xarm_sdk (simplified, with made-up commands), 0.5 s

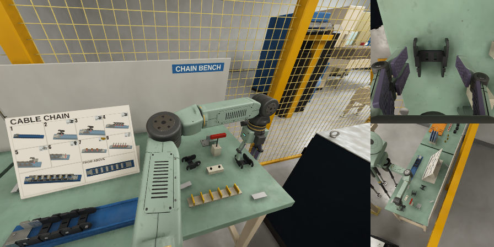R 564 -444 62, 0 1 -100, 15 99 1, 70. Base. Head -20 31. Camera 240 -31 502, 80 -29 -52, -34 -94 0
arm.set_servo_cartesian([564.2, -444.3, 61.8, 179.5, -0.3, 171.5])
arm.set_gripper_position(498)
base.move(0.0, 0.0, 0.0)
head.move(-20.1, 31.4)

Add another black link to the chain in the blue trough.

arm.set_servo_cartesian([566.5, -447.2, 58.7, 180.1, -0.2, 171.0])
